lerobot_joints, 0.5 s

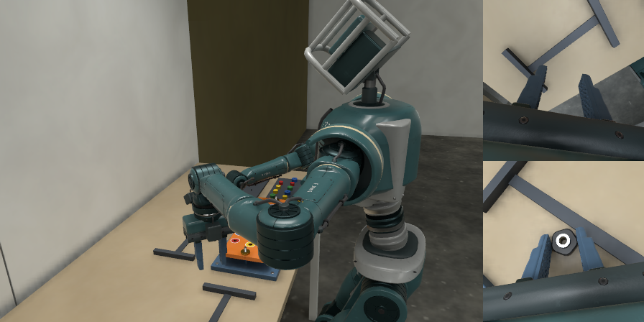R joints 52 21 -73 81 -126 44 3, 546 32 19, 39 55 -74, 81 -58 -1, 33. L joints 97 92 -99 131 -91 89 -4, 304 367 168, 0 0 -100, -68 -73 0, 44. Torso joints 430. Base. Camera -129 1049 699, 42 -84 -34, -90 -44 -4
{"right_j1.pos": 51.9, "right_j2.pos": 21.0, "right_j3.pos": -73.4, "right_j4.pos": 81.3, "right_j5.pos": -126.3, "right_j6.pos": 43.5, "right_j7.pos": 2.6, "right_grip.pos": 30, "left_j1.pos": 96.6, "left_j2.pos": 92.2, "left_j3.pos": -98.6, "left_j4.pos": 131.1, "left_j5.pos": -91.5, "left_j6.pos": 88.8, "left_j7.pos": -3.8, "left_grip.pos": 40, "t1.pos": 430.4, "forward.pos": 0.0, "left.pos": 0.0, "turn_left.pos": 0.0}

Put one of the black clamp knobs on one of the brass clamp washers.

{"right_j1.pos": 58.9, "right_j2.pos": 20.9, "right_j3.pos": -74.2, "right_j4.pos": 82.8, "right_j5.pos": -119.1, "right_j6.pos": 55.0, "right_j7.pos": -1.8, "right_grip.pos": 18, "left_j1.pos": 96.6, "left_j2.pos": 92.2, "left_j3.pos": -98.6, "left_j4.pos": 131.0, "left_j5.pos": -91.5, "left_j6.pos": 88.8, "left_j7.pos": -3.9, "left_grip.pos": 40, "t1.pos": 430.4, "forward.pos": 0.2, "left.pos": 0.0, "turn_left.pos": 0.0}
